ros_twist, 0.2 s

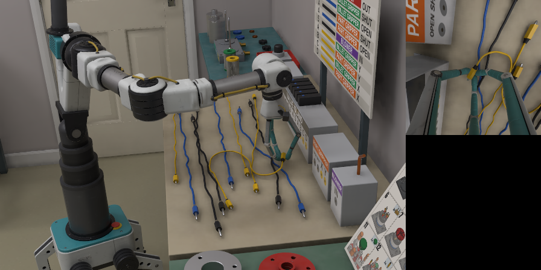R 525 -595 33, 12 -4 -99, -80 59 -12, 11, tips 0 -15 200, 6 7 198, -7 7 198. Base. Camera -251 -1905 877, 33 83 -45, 91 -40 -6

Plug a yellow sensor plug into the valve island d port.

twist: {linear: {x: 0.010, y: 0.060, z: 0.004}, angular: {x: 0.08, y: -0.02, z: -0.65}}
gripper: {position: 0.000}
thumb: {thumb_x: 0.000, thumb_y: 0.000, thumb_z: 0.000}
index: {index_x: 0.000, index_y: 0.000, index_z: 0.000}
middle: {middle_x: 0.000, middle_y: 0.000, middle_z: 0.000}
cmd_vel: {linear: {x: 0.000, y: 0.000}, angular: {z: 0.00}}
